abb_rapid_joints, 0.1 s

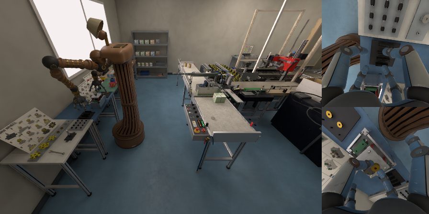R joints 35 53 -107 141 47 -110 9, 350 -15 233, 11 0 -99, -7 100 -1, 22, tips 0 -20 178, 115 0 177, 0 22 178, -116 0 177. L joints 61 113 -147 137 59 -36 -48, 387 388 196, 0 0 -100, 61 79 0, 66, tips 0 42 179, 43 0 179, 0 -43 179, -43 0 179. Torso joints 527. Base. Camera -602 1650 1101, -1 -82 -58, -100 1 0
T_ROB_R: MoveAbsJ [35.3,52.8,-106.9,141.0,47.2,-110.3,9.0], vmax, fine, tool0;
T_ROB_R: g_MoveTo 21.6;
T_ROB_R: Set_thumb [0.0,-19.7,178.1];
T_ROB_R: Set_index [115.1,0.3,176.7];
T_ROB_R: Set_middle [-0.4,21.5,177.8];
T_ROB_R: Set_ring [-116.2,-0.1,176.8];
T_ROB_L: MoveAbsJ [61.0,112.8,-146.6,137.0,59.1,-36.1,-47.8], vmax, fine, tool0;
T_ROB_L: g_MoveTo 65.7;
T_ROB_L: Set_thumb [0.0,42.3,178.8];
T_ROB_L: Set_index [43.1,-0.1,179.1];
T_ROB_L: Set_middle [-0.1,-43.0,178.6];
T_ROB_L: Set_ring [-42.7,-0.1,178.6];
Set_torso [526.9];
Set_base [0.0,0.0,0.0];

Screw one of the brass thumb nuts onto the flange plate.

T_ROB_R: MoveAbsJ [26.8,52.8,-103.8,137.1,47.7,-109.8,12.9], vmax, fine, tool0;
T_ROB_R: g_MoveTo 6.9;
T_ROB_R: Set_thumb [0.0,-9.2,172.3];
T_ROB_R: Set_index [115.2,0.3,176.6];
T_ROB_R: Set_middle [-0.3,7.2,170.3];
T_ROB_R: Set_ring [-115.8,-0.1,177.0];
T_ROB_L: MoveAbsJ [61.0,112.8,-146.6,137.1,59.1,-36.1,-47.8], vmax, fine, tool0;
T_ROB_L: g_MoveTo 65.5;
T_ROB_L: Set_thumb [0.0,42.4,178.8];
T_ROB_L: Set_index [42.8,-0.1,179.0];
T_ROB_L: Set_middle [-0.2,-43.1,178.8];
T_ROB_L: Set_ring [-43.4,-0.1,178.8];
